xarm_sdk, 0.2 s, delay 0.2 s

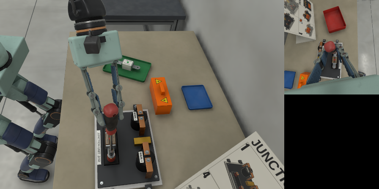R 517 -332 247, 22 -52 -82, -90 -44 3, 33. Camera 555 -620 674, 7 63 -77, 100 0 9
arm.set_servo_cartesian([516.9, -332.0, 246.9, 177.8, -34.4, -62.8])
arm.set_gripper_position(200)

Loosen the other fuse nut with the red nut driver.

arm.set_servo_cartesian([514.9, -335.5, 246.1, 178.8, -33.5, -62.6])
arm.set_gripper_position(3)
